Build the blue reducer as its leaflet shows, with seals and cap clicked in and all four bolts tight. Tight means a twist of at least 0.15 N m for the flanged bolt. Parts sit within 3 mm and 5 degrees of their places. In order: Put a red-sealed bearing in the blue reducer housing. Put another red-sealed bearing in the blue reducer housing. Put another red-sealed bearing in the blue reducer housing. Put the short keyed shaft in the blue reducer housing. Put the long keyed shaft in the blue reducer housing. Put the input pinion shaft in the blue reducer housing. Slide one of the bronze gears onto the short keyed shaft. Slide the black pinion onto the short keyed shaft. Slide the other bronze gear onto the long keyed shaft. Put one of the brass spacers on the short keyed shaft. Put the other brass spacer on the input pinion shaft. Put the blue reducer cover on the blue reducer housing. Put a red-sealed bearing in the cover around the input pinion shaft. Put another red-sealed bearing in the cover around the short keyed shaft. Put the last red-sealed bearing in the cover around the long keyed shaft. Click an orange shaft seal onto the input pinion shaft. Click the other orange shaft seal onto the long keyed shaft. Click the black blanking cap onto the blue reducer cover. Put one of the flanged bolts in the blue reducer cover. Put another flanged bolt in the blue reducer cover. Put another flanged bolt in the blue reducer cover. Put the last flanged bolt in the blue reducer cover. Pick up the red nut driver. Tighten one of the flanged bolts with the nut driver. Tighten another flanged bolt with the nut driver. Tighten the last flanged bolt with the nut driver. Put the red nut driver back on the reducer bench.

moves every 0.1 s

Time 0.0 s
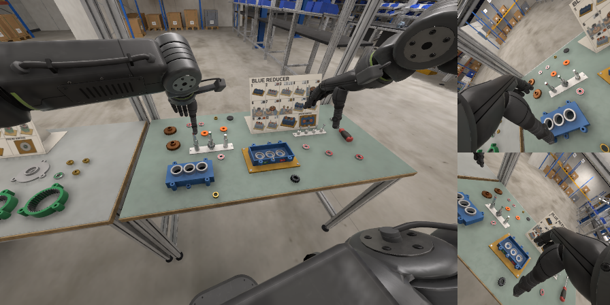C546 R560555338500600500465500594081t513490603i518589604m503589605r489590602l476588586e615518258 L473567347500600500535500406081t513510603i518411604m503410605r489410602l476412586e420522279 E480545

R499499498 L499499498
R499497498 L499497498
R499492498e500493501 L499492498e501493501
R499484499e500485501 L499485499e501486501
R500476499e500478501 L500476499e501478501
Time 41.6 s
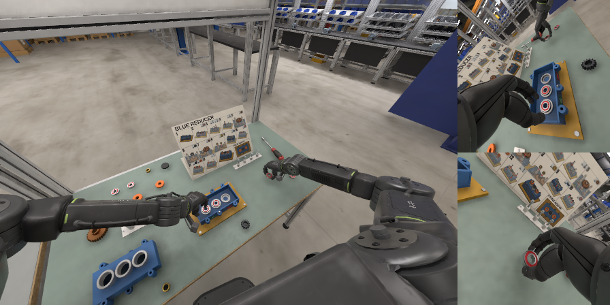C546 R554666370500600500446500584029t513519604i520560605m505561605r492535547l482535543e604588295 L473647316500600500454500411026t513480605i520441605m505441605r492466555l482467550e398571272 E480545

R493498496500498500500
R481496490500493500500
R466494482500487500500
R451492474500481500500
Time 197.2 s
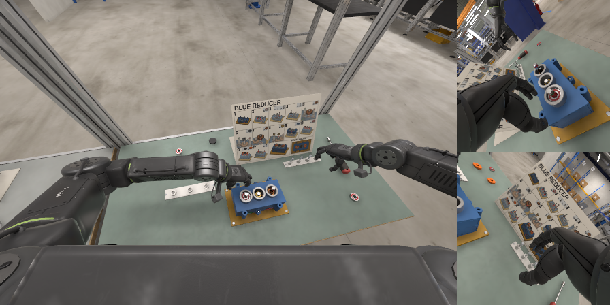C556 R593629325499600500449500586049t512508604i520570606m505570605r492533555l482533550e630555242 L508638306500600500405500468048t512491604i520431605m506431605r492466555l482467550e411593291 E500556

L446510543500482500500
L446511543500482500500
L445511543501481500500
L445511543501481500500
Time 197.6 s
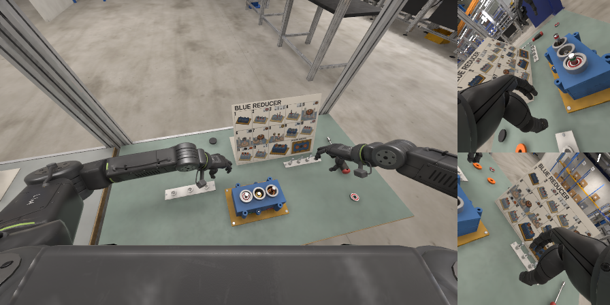C556 R593629325499600500449500586049t512508604i520570606m505570605r492533555l482533550e630555242 L491641321500600500414500449048t512491604i520431605m506431605r492466555l482467550e400589285 E500556

L445510543501481500500
L445511543500482500500
L445511544500482500500
L446511544500481500500
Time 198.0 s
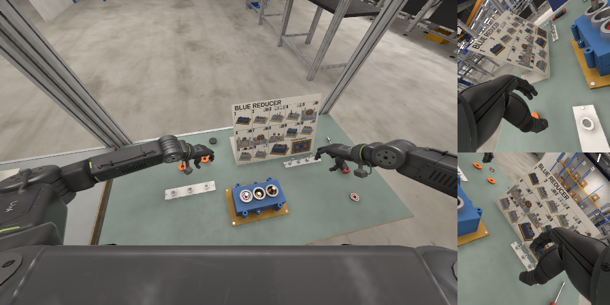C556 R593629325499600500449500586049t512508604i520570606m505570605r492533555l482533550e630555242 L473645335501600499426500433048t512491604i520431605m506431605r492466555l482467550e394586280 E500556

L446510544501481501500
L446510543501481501500e496494499
L445510543501481501500e498495502
L446511543501481500500e501497504
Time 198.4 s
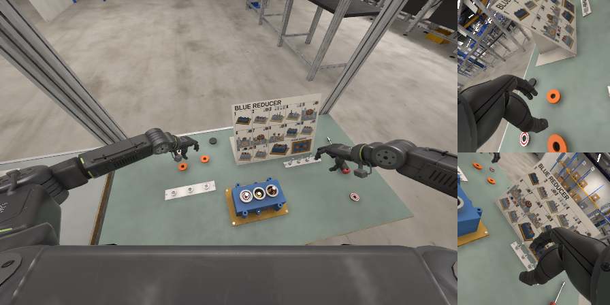C556 R593629325500600500449500586049t512508604i520570606m505570605r492533555l482533550e630555242 L455649350500600500442500418048t512491604i520431605m506431605r492466555l482467550e392584279 E500556

L447513543501481500500
L449515542501482500500
L456520536501484500500
L465524528501486501500
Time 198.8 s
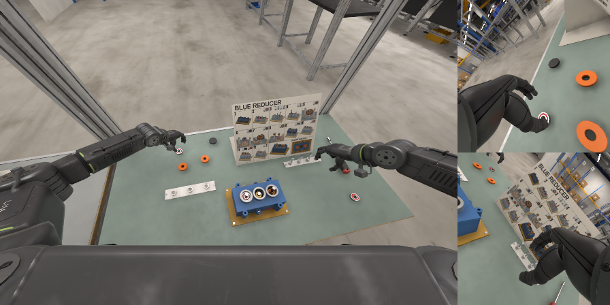C556 R593629325500600500449500586049t512508604i520570606m505570605r492533555l482533550e630555242 L439654364501600500460500408048t512491604i520431605m506431605r492466555l482467550e394584282 E500556

L478524516501490501500
L489520508501494501500
L496513502
L500507500
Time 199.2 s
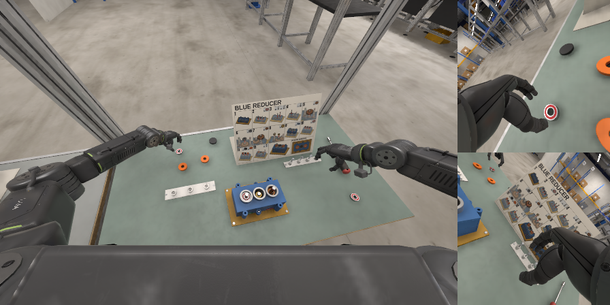C556 R593629325500600500449500586049t512508604i520570606m505570605r492533555l482533550e630554242 L433660368500600500468500405048t512491604i520431605m506431605r492466555l482467550e397587283 E500556

hold
hold
hold
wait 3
L501499499
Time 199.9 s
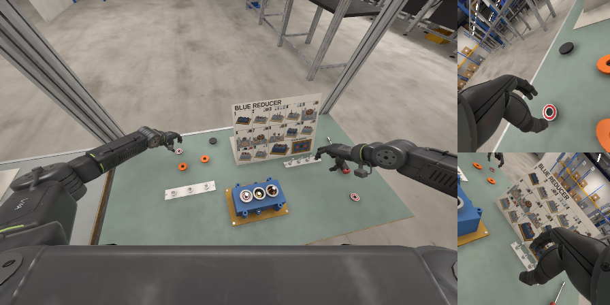C556 R593629325500600500449500586049t512508604i520570606m505570605r492533555l482533550e630555242 L433662368500600500468500405048t512491604i520431605m506431605r492466555l482467550e398588283 E500556

hold
hold
hold
hold
L501508497
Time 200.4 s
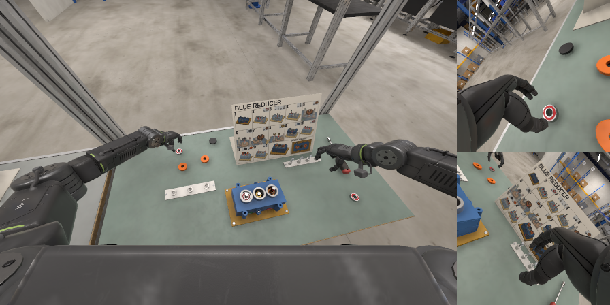C556 R593629325500600500449500586049t512508604i520570606m505570605r492533555l482533550e630555242 L434661368500600500468500405048t512491604i520431605m506431605r492466555l482467550e398588283 E500556

L501516496
L501523496499499500500
L501524498
L501521498
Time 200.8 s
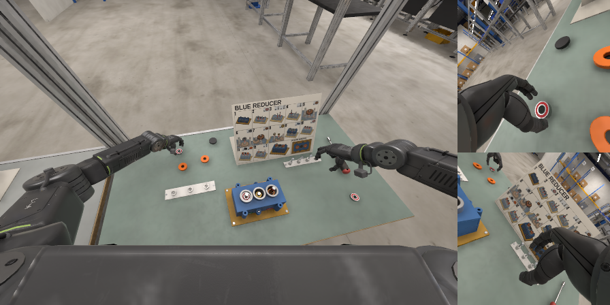C556 R593629325500600500449500586049t512508604i520570606m505570605r492533555l482533550e630555242 L434669368500600499469499405048t512491604i520431605m506431605r492466555l482467550e401591284 E500556

L500516499
L500509499
hold
hold
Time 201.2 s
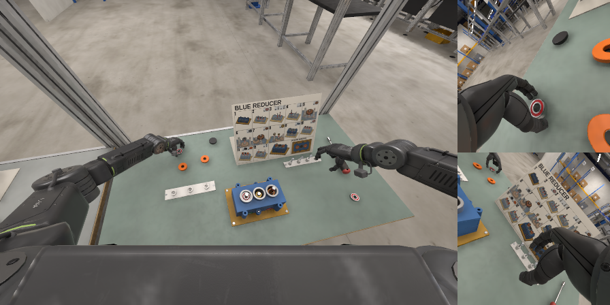C556 R593629325500600500449500586049t512508604i520570606m505570605r492533555l482533550e630555242 L434672368500600500469500405048t512491604i520431605m506431605r492466555l482467550e403593284 E500556

hold
R499487497
R499474495
R500458486
R500450476 L499500498
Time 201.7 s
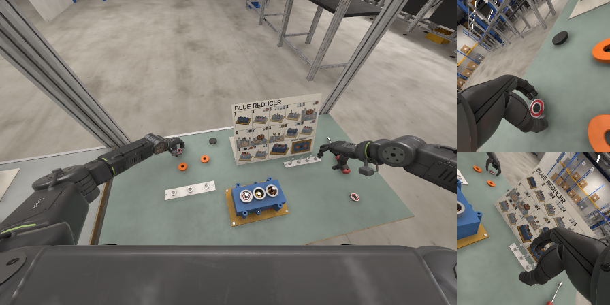C556 R593623323500600500449500586049t512508604i520569606m505570605r492533556l482533550e630552239 L434672368500600500469500405048t512491604i520431605m506431605r492466555l482467550e403593284 E500556

R499450463
R499456453
R499467450
R499477453e488484451
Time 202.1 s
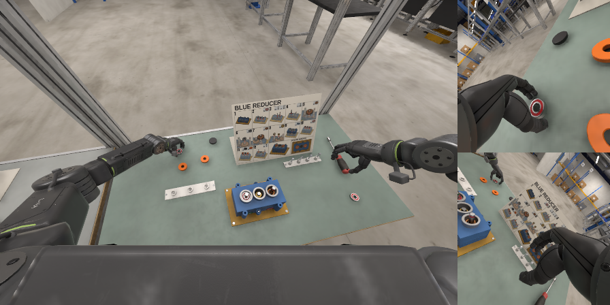C556 R594609312500600500449500586049t512508604i520569606m505570605r492533556l482533550e629545223 L434672368500600500469500405048t512491604i520431605m506430605r492466555l482467550e403593284 E500556

R499486462
R499492473 Lm499500500
R499496484 Lm499500501
hold
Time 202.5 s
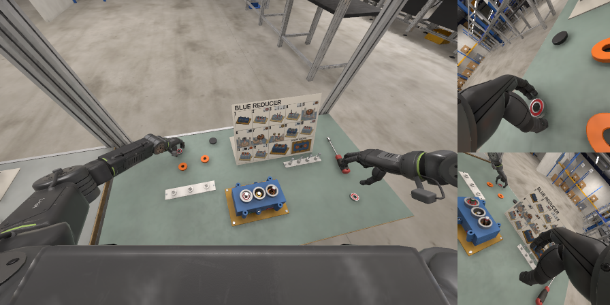C556 R594605301500600500449500586049t512508604i520569606m505570605r492533556l482533550e625542212 L434672368500600500469500405048t512491604i520431605m505430605r492466555l482467550e403593285 E500556

hold
hold
hold
R498500500 Lm500499500
R497500506499500499500
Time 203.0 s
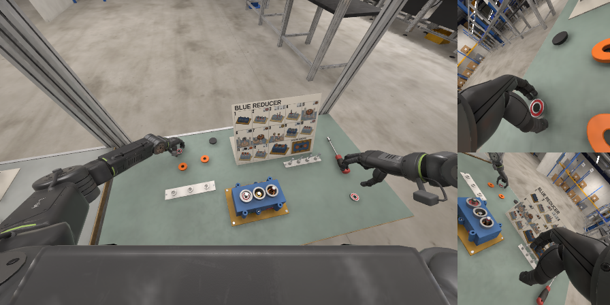C556 R593605300500600500449500586049t512508604i520569606m505570605r492533556l482533550e625541212 L434672368500600500469500405048t512491604i520431605m505431605r492466555l482467550e403593285 E500556

R494499517497501498500
R489498532495504496500
R483496548495508495500
R476492561497512495500 Lm501500500
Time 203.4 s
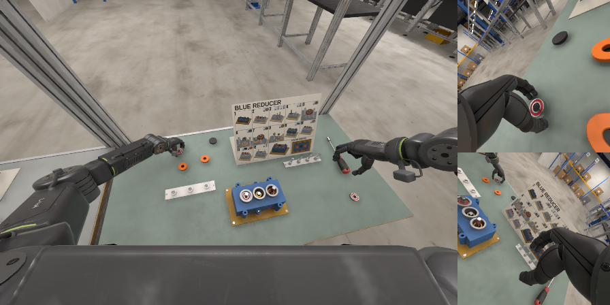C556 R590604311503600494454507588049t512508604i520569606m505570605r492533556l482533550e629544224 L434672368500600500469500405048t512491604i520431605m505430605r492466555l482467550e403593285 E500556

R469487568500517497500
R464482568504521499500
R464480561507522502500
R469482548508519503500e490524554
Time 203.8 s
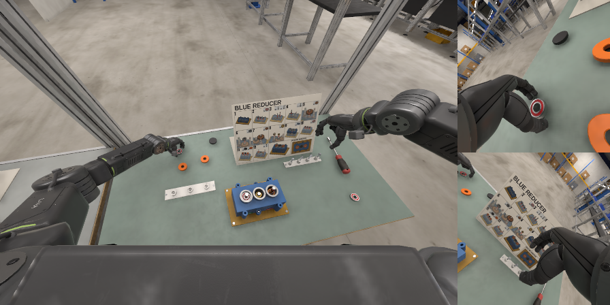C556 R579599332503600496474505596049t512508604i520569606m505570605r492533556l482533550e630554248 L434672368500600500469500405048t512491604i520431605m506431605r492466555l482467550e403593284 E500556

R479487530506513503500e492520534
R488492515e495511519 Lm500498500
R495496505502503501500e499505506
Li499500500m499498501
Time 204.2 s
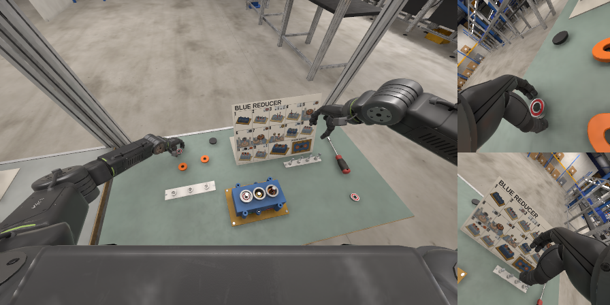C556 R576597338500600500482501598049t512508604i520569606m505570605r492533556l482533550e628558257 L434672368500600500469500405048t512491604i520430605m506430605r492466555l482467550e403593284 E500556

hold
R500500499
hold
Li501500500
hold
R500500499
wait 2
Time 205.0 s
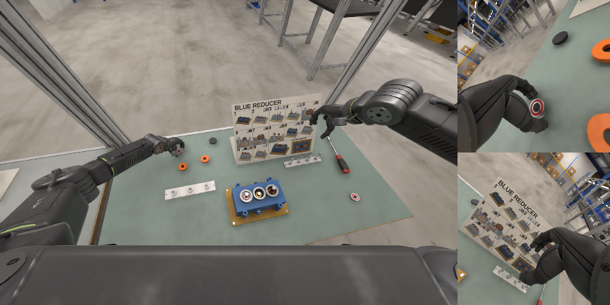C556 R576597338500600500482500598049t512508604i520569606m505570605r492533556l482533550e628558257 L434672368500600500469500405048t512491604i520430605m505430605r492466555l482467550e402593284 E500556

hold
L499506499m500499500
L499509499
R499500500 L499506499500501500500
L499501499
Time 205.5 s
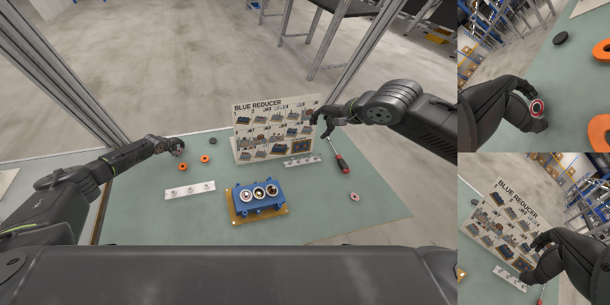C556 R576597339500600500482500598049t512508604i520569606m505570605r492533556l482533550e627558258 L434672369500600500469500405048t512491604i520431605m505431605r492466555l482467550e403593285 E500556

hold
L499501499500500500500t500500501
Lm500498501
Li499499500
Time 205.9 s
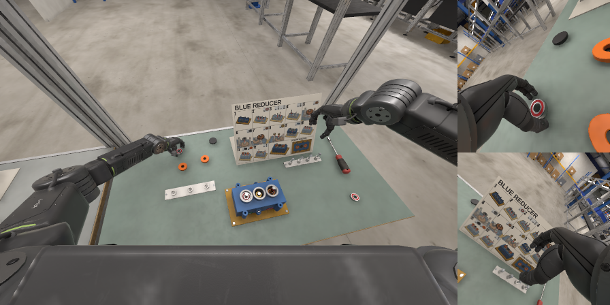C556 R576597339500600500482500598049t512508604i520569606m505570605r492533556l482533550e628558257 L434672368500600500469500405048t513491605i520431605m505431605r492466555l482467550e403593284 E500556

L499501498t500499500
hold
R499499499
hold
R499493495 Lt499500500i501500500
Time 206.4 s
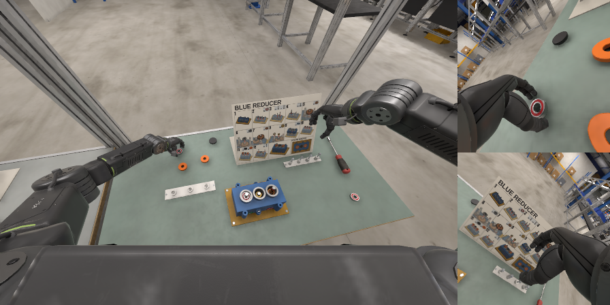C556 R576597339500600500482500598049t512508604i520569606m505570605r492533556l482533550e628558257 L434672368500600500469500405048t513491605i519430605m505430605r492466555l482467550e403593284 E500556

R499483489
R499475475
R500471459 Lm501499501
R500474447
